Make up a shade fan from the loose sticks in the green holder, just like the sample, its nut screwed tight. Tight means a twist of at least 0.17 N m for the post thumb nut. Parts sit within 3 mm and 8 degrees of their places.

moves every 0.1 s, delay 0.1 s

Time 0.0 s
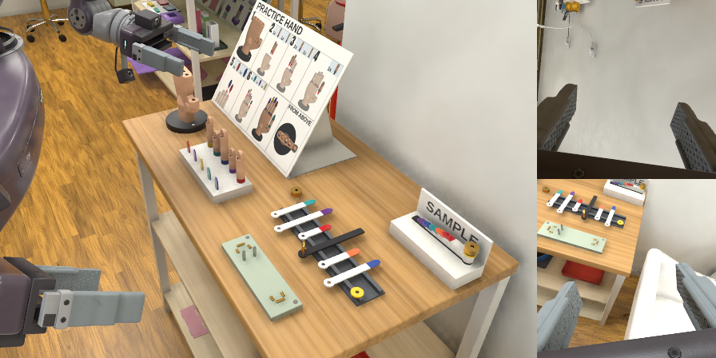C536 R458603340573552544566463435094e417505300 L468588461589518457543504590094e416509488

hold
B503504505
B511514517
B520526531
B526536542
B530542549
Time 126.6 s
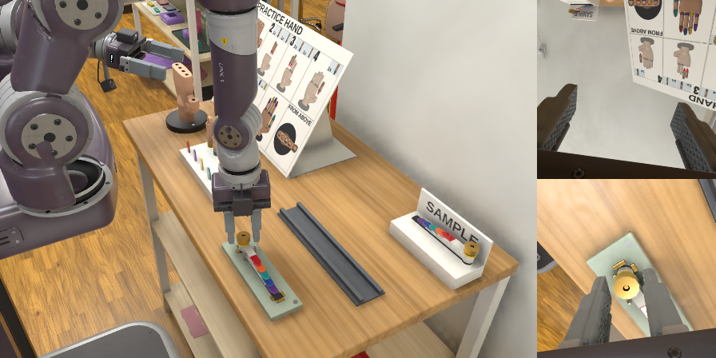C536 R488656419501600501598499520034e478529414 L449609503596517478522504597094e393530521

R499500500499446499500
R499500499499446500500
R499500499499446500500
R500500499500446499500
R499500499500446500500
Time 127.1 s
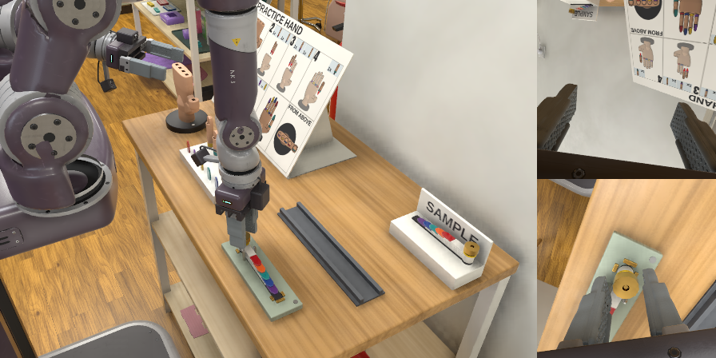C536 R488656419501600501534499594034e477529414 L449609503596517478522504597094e393530521

R499499499499447500500
R499499500500446500500
R500499500500446500500
R500500499499446499500
R499500499499447499500e491502497
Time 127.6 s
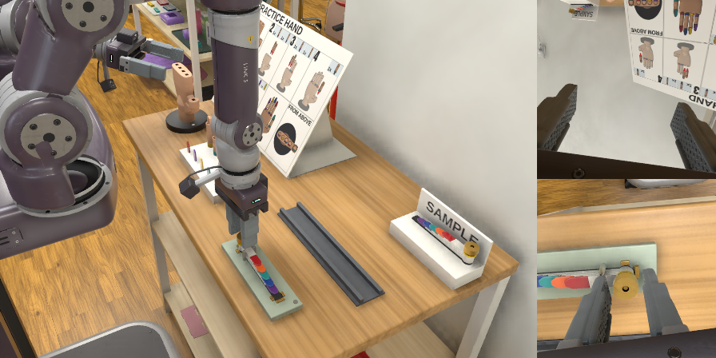C536 R488656419501600501435500576034e479529415 L449609503596517478522504597094e393530521

R499499499500451499500e499500500
R500499499500469500500e502500501
Re477505489
R500499500500499500500
R500498500500500500487
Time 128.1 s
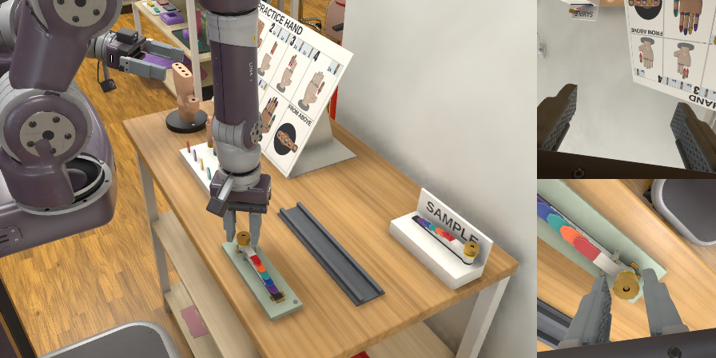C536 R488656419501600501402501518034e478529414 L449609503596517478522504597094e393531521

R499499499e500500500
Re499501500
Re500500500
R500499499500503500490e500500500
R500500499500514500490e501501500
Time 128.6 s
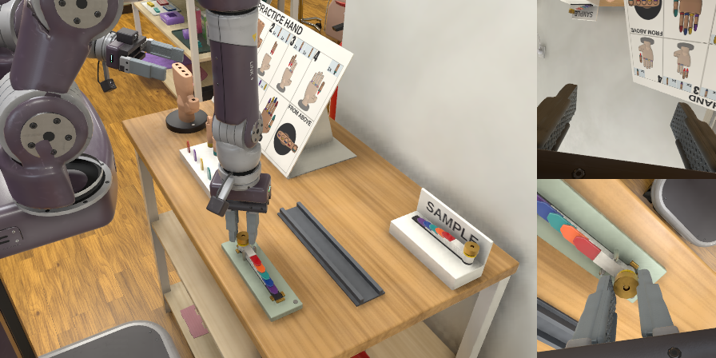C536 R488656419501600501402501518024e478529414 L449609503596518478522504597094e393530521

R500500498500525500490e498501499
R500500498501531500500e495501497
R500500498501531500500e501501499
R500500499500531501500
R501500499500532500500
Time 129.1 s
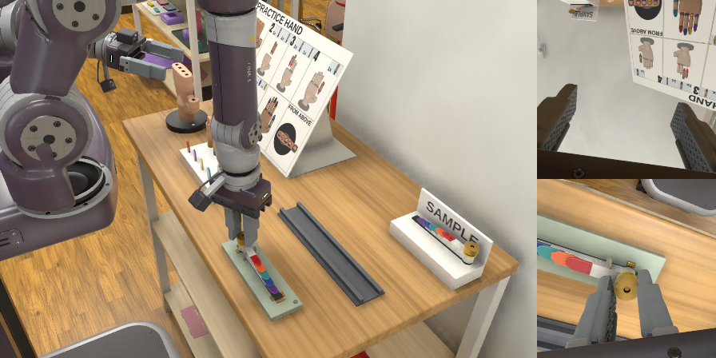C536 R488656419502600501415501553024e478529414 L449609503596518478522504597094e393530520

R501500499501532500500
R501500499501531500500
R501500499500531500500
R502500499500531500500
R502499499501532500500
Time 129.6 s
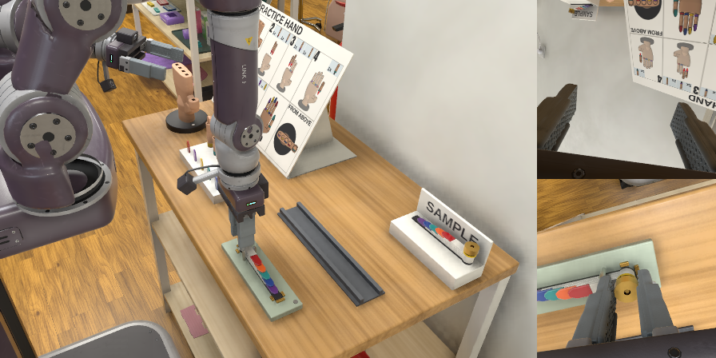C536 R487656419501600501464500593024e479529414 L449609503596517478522504597094e393530521

R501499498501532500500
R501499498501532500500
R500500498501532500500
R500500498501531500500
R499499498501529501500
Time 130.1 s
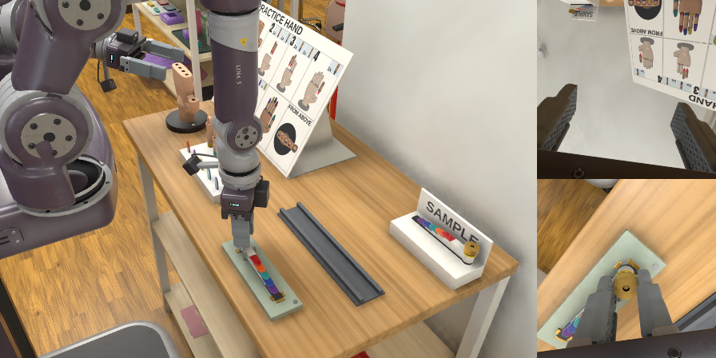C536 R488656419502600501522499597024e478529414 L449609503596517478522504597094e393530521

R499499498501519501500
hold
R499499499500501500500
hold
hold
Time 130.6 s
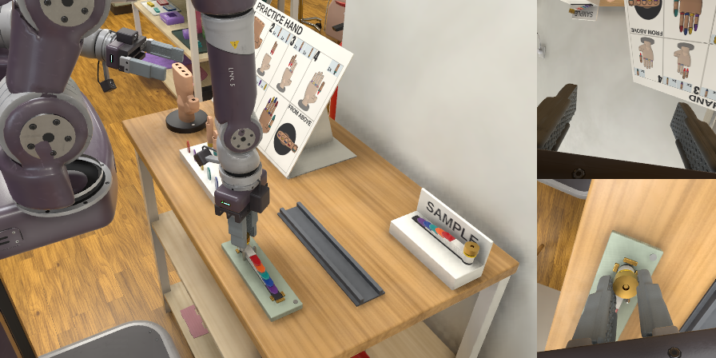C536 R488656419501600501549498587024e476530412 L449609503596517478522504597094e393530521

hold
hold
hold
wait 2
R499499499500505500500
R499499499500509500500
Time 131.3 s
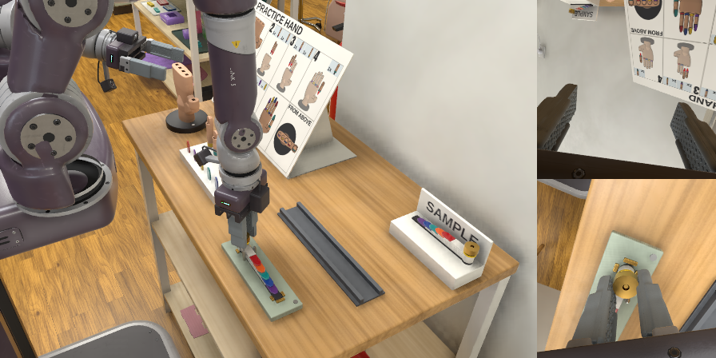C536 R488656419501600501549498587024e476530413 L449609503596517478522504597094e393530521

R499499499500511500500
R499500499500511500500
R499500498500511500500
R499499499500511500500
R499499499500511500500
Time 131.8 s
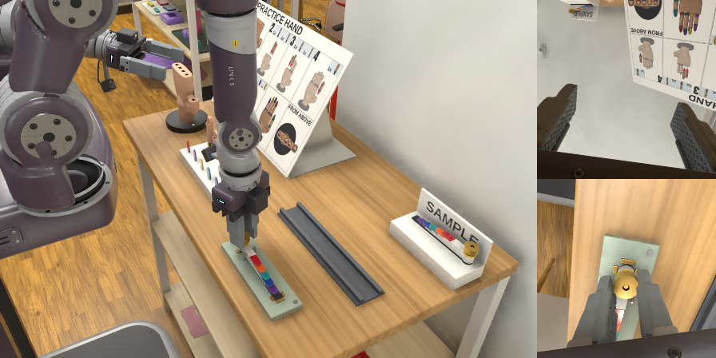C536 R488656419501600501566498575024e477530413 L449609503596517478522504597094e393530521

R499500499500511500500
R499499499500499500500
hold
hold
hold
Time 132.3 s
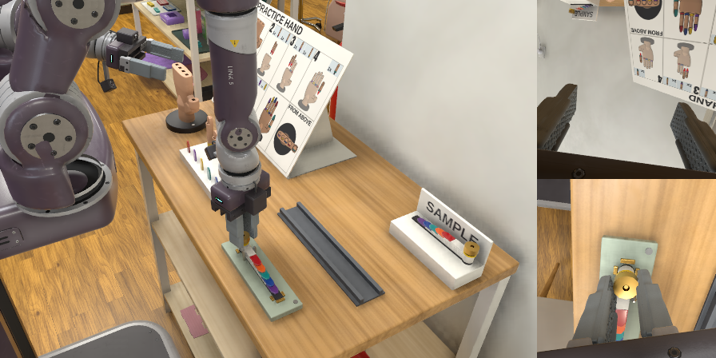C536 R488656419501600501570499572024e478529414 L449609503596517478522504597094e393530521

hold
R500500499500504500500
R500500499500508500500
R499499499500510500500
R499499499500510500500
R499499499500507500500
hold
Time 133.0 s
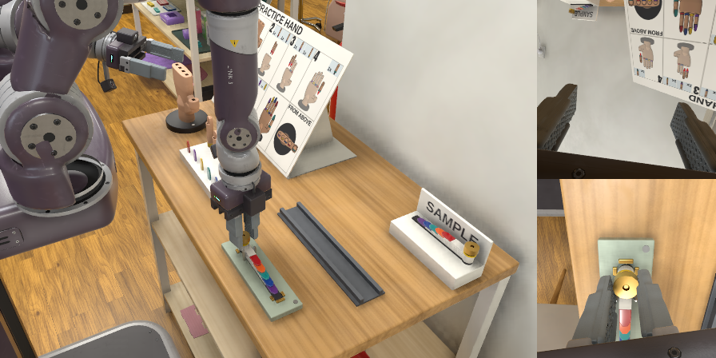C536 R488656419501600501577499564024e478529414 L449609503596517478522504597094e393530521

hold
R499499499501509500500
R499499499501517500500
R499499499500519500500
R500500499500519500500
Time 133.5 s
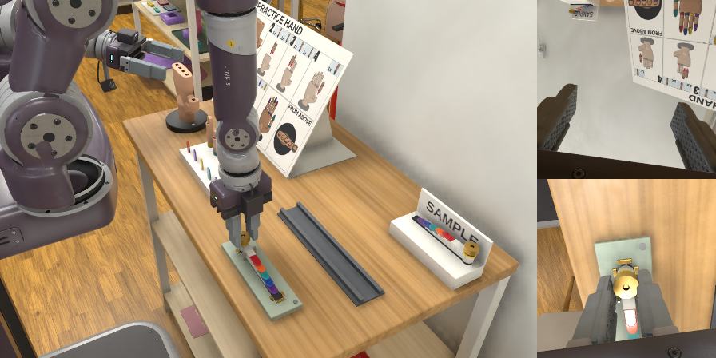C536 R488656419501600501586498550025e477529413 L449609503596517478522504597094e393530521

R500500500500520500500
R499499500500518500500
R499499499500511500500
R500499499
hold
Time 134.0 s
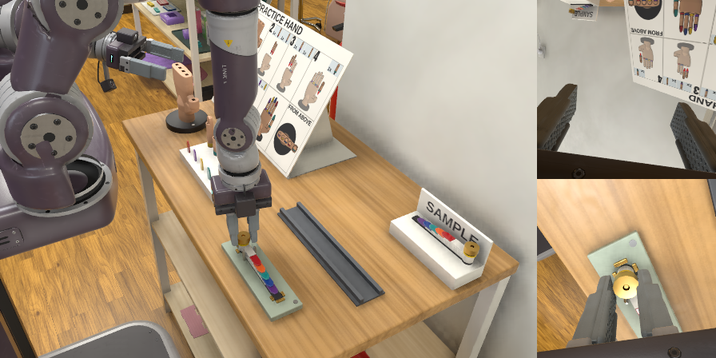C536 R488656419501600500598499522024e478529414 L449609503596517478522504597094e393530521

hold
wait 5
R500499499500496500500
R500499499500492499500
hold
hold
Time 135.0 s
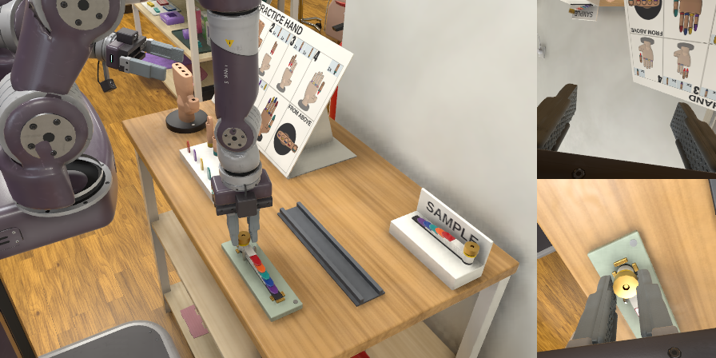C536 R488656419501600500596499527024e478529414 L449609503596517478522504597094e393530521

R500499500501501500500
R500499500501503500500
R500499499500504500500
R500499499500504500500
hold
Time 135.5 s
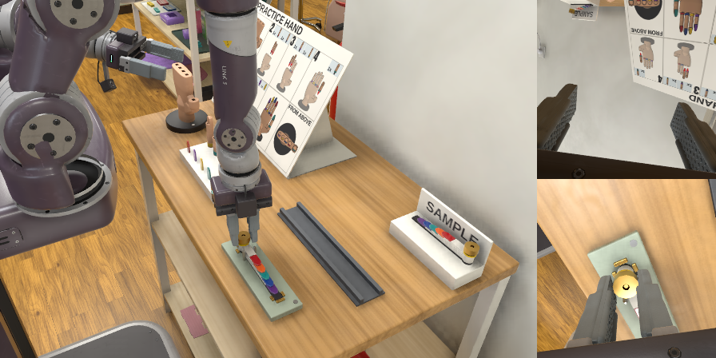C536 R488656419501600501597498526024e478529414 L449609503596517478522504597094e393530521

hold
R500499500500501500515
hold
hold
hold
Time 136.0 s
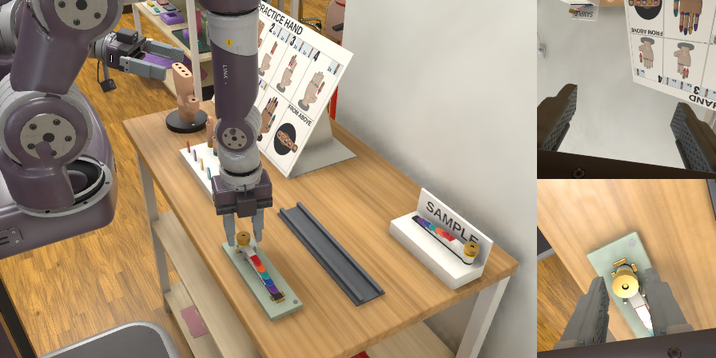C536 R488656419501600501597499523039e478529414 L449609503596517478522504597094e393530521

R500498499500500499500
R500489499501500497500
R500482500503500496500
R499486499502500497500
hold
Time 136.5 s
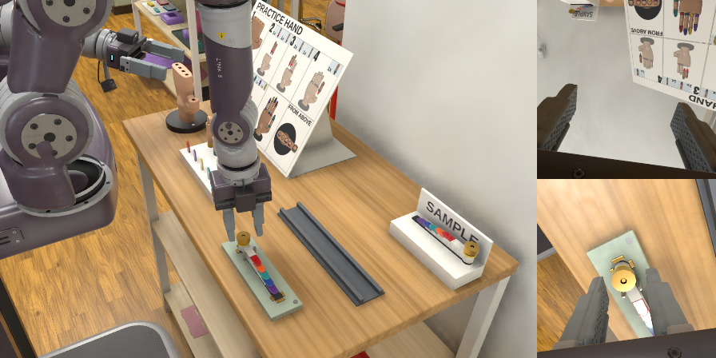C536 R488652419505600503597495523039e473526411 L449609503596517478522504597094e393530521

R501496500501500498531
R503484500504500493500
R503475499505500489500
R501478498504500491500
R501485499503500494500
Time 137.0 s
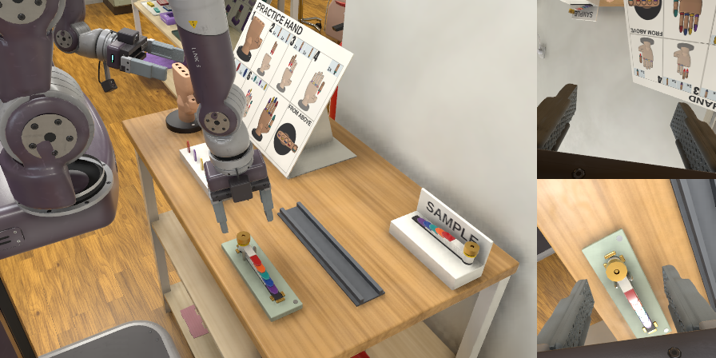C536 R490644419515598508596483522070e461521405 L449609503596517477522504597094e393530521

R502489500503500495500
R503490498502500495500
R503489497501500495500e486495493
R501486500503500494500e486492495
R501482502505500493500
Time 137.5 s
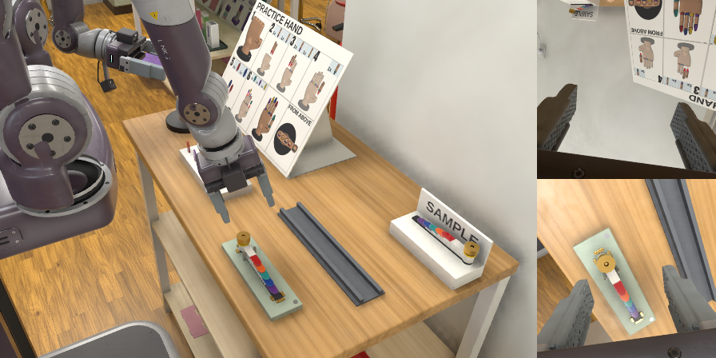C536 R491637418526596512594472521070e449519399 L449609503596517478522504597094e393530521

R501482502506500493500
R501491500e508488502 Le500500499
Re509496504
hold
hold
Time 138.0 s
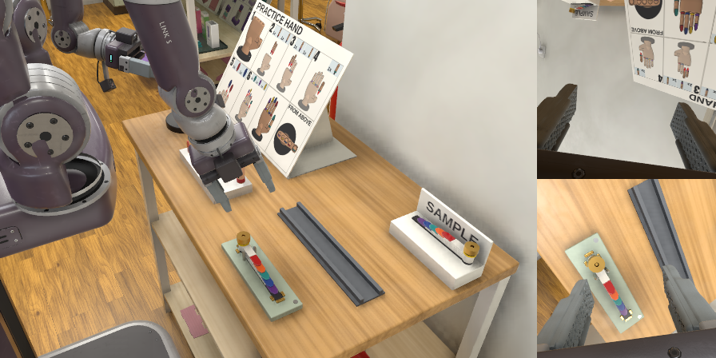C536 R491631419534592517591463519070e448513398 L449609503596517478522504597094e393530520

R499499499500500499500
R499499499
hold
hold
hold
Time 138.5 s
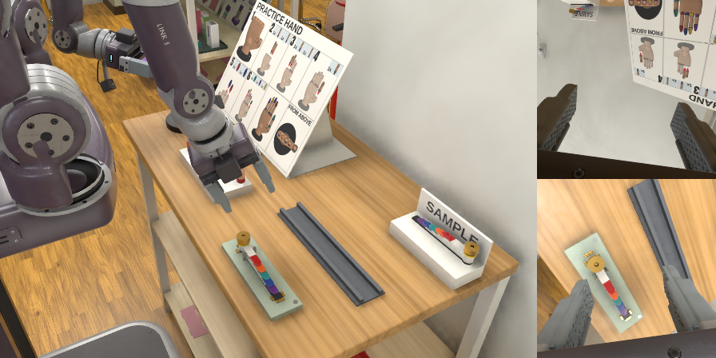C536 R491631419535592517591462519070e448514398 L449609503596517478522504597094e393530520

hold
hold
hold
hold
hold
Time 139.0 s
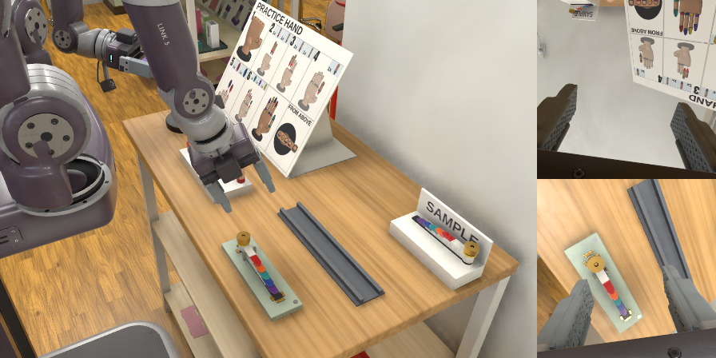C536 R491631419535592517591462519070e448514398 L449609503596517478522504597094e393530520

hold
hold
hold
hold
hold
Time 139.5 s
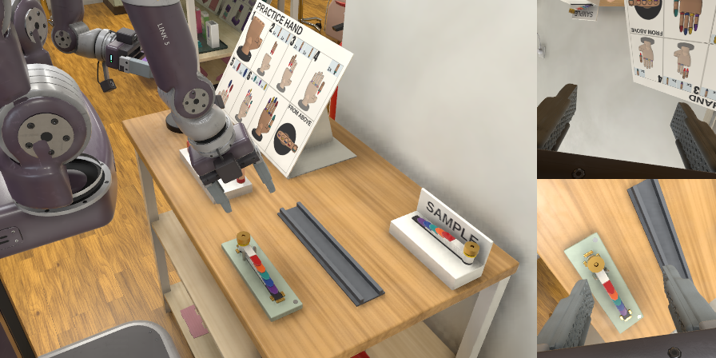C536 R491631419535592517591462519070e448514398 L449609503596517478522504597094e393530520

done
